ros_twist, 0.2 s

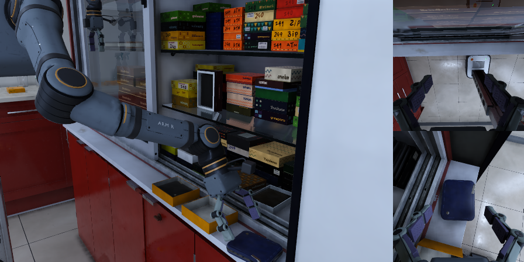R 378 -648 45, 14 -53 -84, -97 -25 0, 106. L 402 336 428, 0 0 -100, 0 -100 0, 106. Camera -97 -1110 459, 57 78 -26, 81 -59 0

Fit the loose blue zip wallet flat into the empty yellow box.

right_twist: {linear: {x: -0.002, y: 0.009, z: -0.041}, angular: {x: 0.00, y: 0.00, z: -0.22}}
right_gripper: {position: 0.106}
left_twist: {linear: {x: 0.000, y: 0.000, z: 0.000}, angular: {x: 0.00, y: 0.00, z: 0.00}}
left_gripper: {position: 0.106}
